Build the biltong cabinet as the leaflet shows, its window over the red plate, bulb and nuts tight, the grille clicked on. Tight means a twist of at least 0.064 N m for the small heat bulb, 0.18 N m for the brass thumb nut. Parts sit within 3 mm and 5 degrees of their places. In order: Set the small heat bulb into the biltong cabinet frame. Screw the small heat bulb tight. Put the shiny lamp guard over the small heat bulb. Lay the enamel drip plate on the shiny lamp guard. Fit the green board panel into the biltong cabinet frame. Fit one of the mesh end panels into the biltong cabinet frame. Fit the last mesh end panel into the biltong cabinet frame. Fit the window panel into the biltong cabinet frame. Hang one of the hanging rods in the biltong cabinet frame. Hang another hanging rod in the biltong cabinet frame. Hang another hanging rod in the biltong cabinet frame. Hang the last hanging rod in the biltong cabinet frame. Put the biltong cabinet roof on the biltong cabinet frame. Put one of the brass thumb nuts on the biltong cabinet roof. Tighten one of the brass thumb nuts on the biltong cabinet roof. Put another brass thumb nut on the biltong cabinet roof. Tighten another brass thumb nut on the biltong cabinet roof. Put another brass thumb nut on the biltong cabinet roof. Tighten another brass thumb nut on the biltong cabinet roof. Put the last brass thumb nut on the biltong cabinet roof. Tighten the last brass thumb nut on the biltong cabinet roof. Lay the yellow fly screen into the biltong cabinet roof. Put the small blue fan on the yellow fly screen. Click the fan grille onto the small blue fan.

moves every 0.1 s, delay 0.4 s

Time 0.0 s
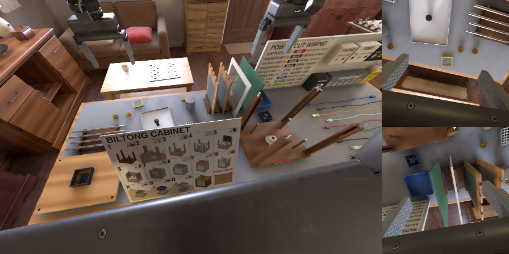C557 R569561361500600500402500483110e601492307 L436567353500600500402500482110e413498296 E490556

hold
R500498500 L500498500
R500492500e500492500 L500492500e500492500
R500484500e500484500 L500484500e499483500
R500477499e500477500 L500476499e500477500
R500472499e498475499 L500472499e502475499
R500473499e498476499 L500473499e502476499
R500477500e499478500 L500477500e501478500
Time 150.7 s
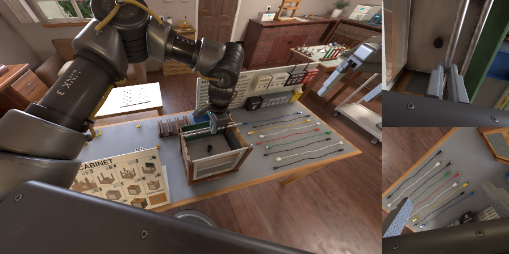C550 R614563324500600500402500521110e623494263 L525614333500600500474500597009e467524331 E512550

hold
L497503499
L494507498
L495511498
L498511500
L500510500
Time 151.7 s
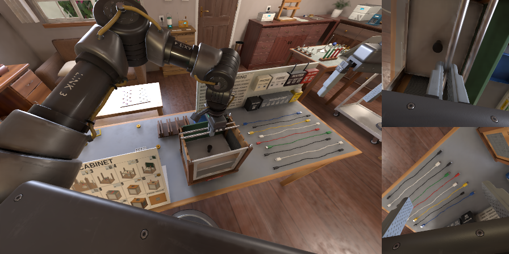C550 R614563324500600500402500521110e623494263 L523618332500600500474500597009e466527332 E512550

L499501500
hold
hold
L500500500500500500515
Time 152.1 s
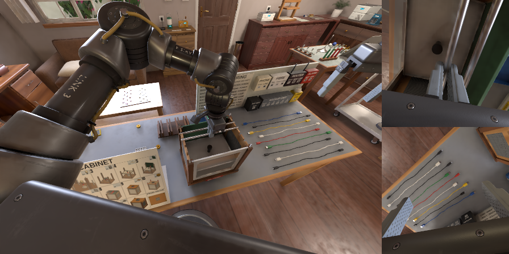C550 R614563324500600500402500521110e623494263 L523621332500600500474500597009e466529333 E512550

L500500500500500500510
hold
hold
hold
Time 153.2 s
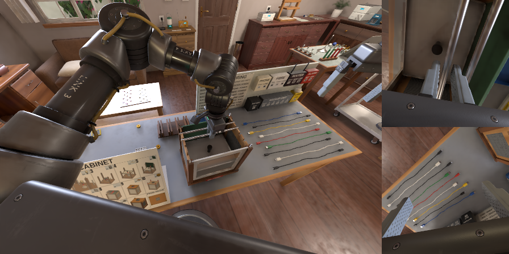C550 R614563324500600500402500521110e623494263 L523621332500600500474500597019e466529333 E512550

L469485494e471484501
L454487493500500500513
L441490493
L434495493
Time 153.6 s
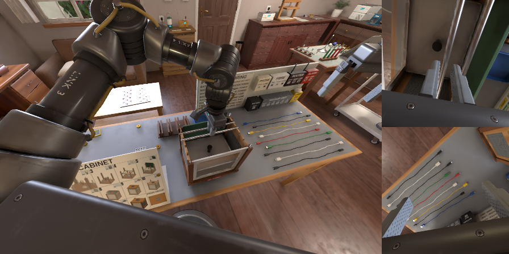C550 R614563324500600500402500521110e623494263 L522615332500600500474500597019e464525332 E512550

L432500494e436498500
L434505496e438501496
L435511497499500501500e438508494
L436516499e438515492
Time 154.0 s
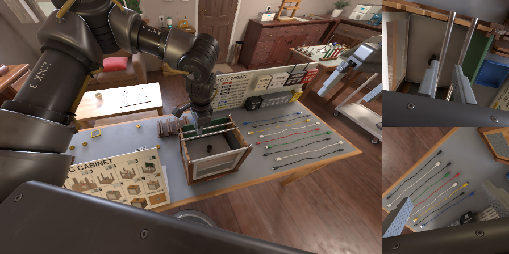C550 R614563324500600500402500521110e623494263 L505609330501600501474499597030e447519333 E512550

L437519502e439518489
L435522503e439522485
L437524501500501500500e441523480
L438526499
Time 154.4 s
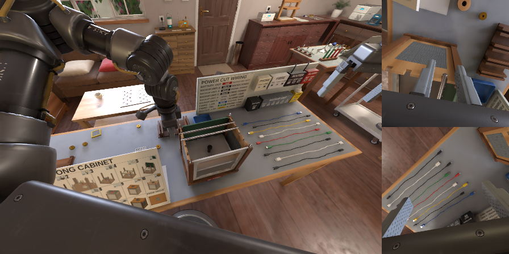C550 R614563324500600500402500521110e623494263 L477611328501600501474499597032e420520332 E512550

L440525499
L439524500500500501500
L439524500
L440524497
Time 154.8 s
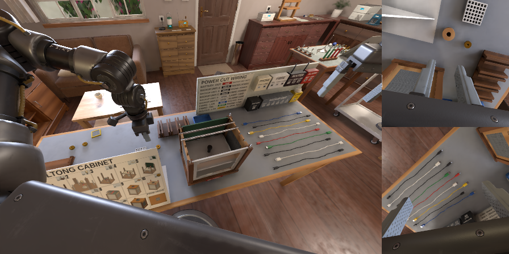C550 R614563324500600500402500521110e623494263 L451620329501600500475500597032e394529326 E512550

L438525496e458523454
L435525496e462523451
L433522496e468521450
L431519495
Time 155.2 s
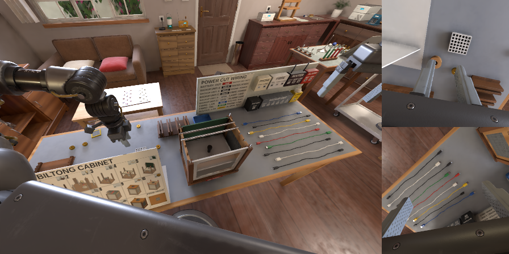C550 R614563324500600500402500521110e623494263 L426631329501600500475500597032e371541312 E512550

L433517494
L434515492500501501500
L435514491
L436512490
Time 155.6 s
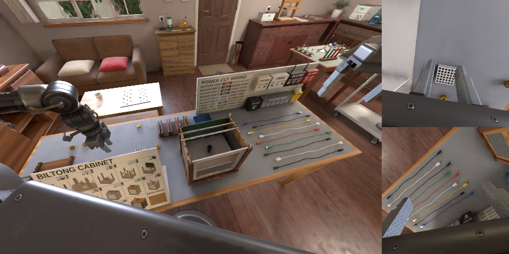C550 R614563324500600500402500521110e623494263 L399641327501600500475501597032e355551292 E512550

L436509489
L436506489
L437503486e496500481
L438501484e496496487
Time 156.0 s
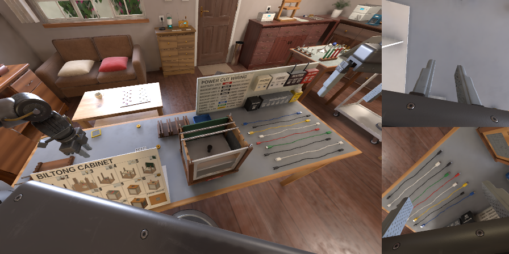C550 R614563324500600500402500521110e623494263 L375647324501600499476501597032e347559273 E512550

L439500485e499497492
L442499488
L451498491
L465499494
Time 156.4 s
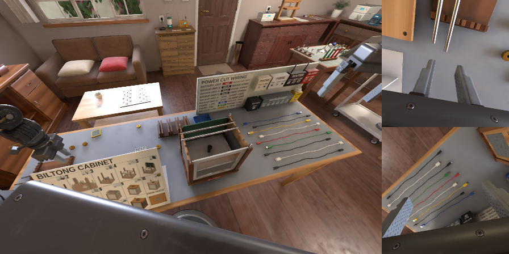C550 R614563324500600500402500521110e623494263 L344651318501600499476501597032e345562262 E512550

L481499498
L494499501
hold
hold
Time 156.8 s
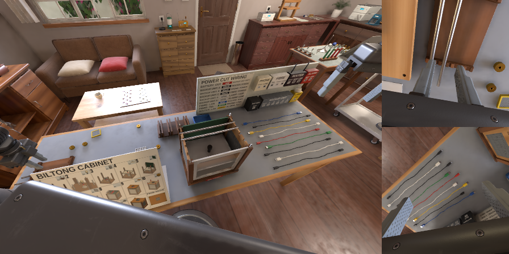C550 R614563324500600500402500521110e623494263 L321651311501600499476501597032e345560261 E512550

hold
hold
hold
L501500501
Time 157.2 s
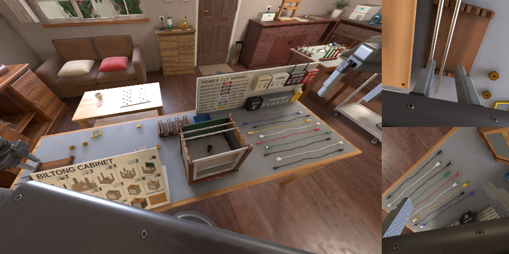C550 R614563324500600500402500521110e623494263 L316651310500600500476500597032e345560262 E512550

hold
hold
hold
L500510500500500500490
L500521499
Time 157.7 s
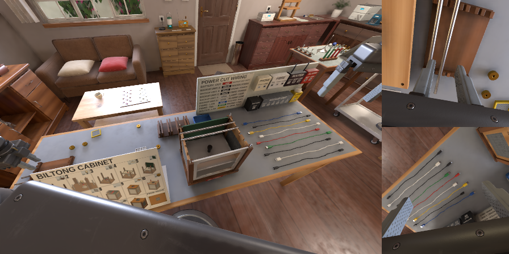C550 R614563324500600500402500521110e623494263 L316651311500600500476500597032e345560263 E512550

L500530498
L500534499
L499536500
L498535501
L499528501
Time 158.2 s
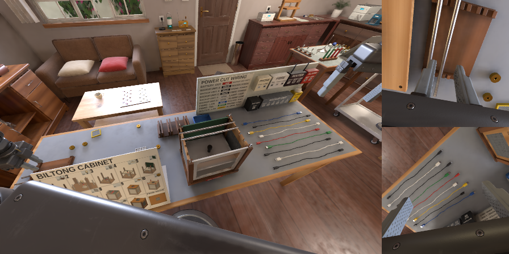C550 R614563324500600500402500521110e623494263 L316655311500600500476500597022e345560264 E512550

L500520501
L501510500
hold
hold
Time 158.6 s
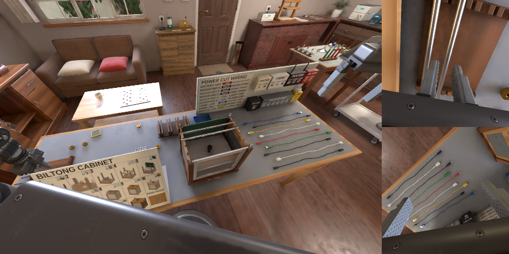C550 R614563324500600500402500521110e623494263 L316670311500600499476501597022e347562273 E512550

L500499500500500500478
hold
hold
hold
